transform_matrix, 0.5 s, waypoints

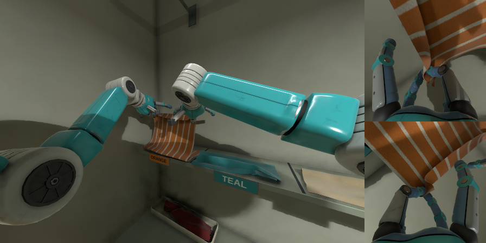R 654 36 1310, 94 1 -35, 35 0 94, 0, tips 0 -7 120, 75 0 122, 0 2 118, -75 0 121. L 733 221 1316, 91 -20 -36, -40 -23 -89, 0, tips 0 5 120, 76 0 122, 0 -3 119, -83 0 119. Base. Head 8 6. Camera 168 13 1332, 98 14 -11, 14 -99 0
right matrix: -0.011 0.353 0.935 0.654 1.000 0.004 0.011 0.036 0.000 0.935 -0.353 1.310; gripper: 0.000; thumb: 0.000 -0.007 0.120; index: 0.075 0.000 0.122; middle: 0.000 0.002 0.118; ring: -0.075 0.000 0.121
left matrix: -0.090 -0.397 0.914 0.733 -0.953 -0.233 -0.195 0.221 0.291 -0.888 -0.357 1.316; gripper: 0.000; thumb: 0.000 0.005 0.120; index: 0.076 0.000 0.122; middle: 0.000 -0.003 0.119; ring: -0.083 0.000 0.119
base: 0.000 0.000 0.000
head: 0.141 0.106

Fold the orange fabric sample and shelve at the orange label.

right matrix: 0.039 0.375 0.926 0.676 0.999 -0.019 -0.034 0.026 0.005 0.927 -0.376 1.286; thumb: 0.000 0.013 0.104; middle: 0.000 -0.023 0.094; ring: -0.075 0.000 0.122
left matrix: -0.087 -0.412 0.907 0.756 -0.952 -0.233 -0.196 0.211 0.292 -0.881 -0.372 1.292; thumb: 0.000 -0.017 0.102; middle: 0.000 0.025 0.092; ring: -0.084 0.000 0.117
head: 0.138 0.105
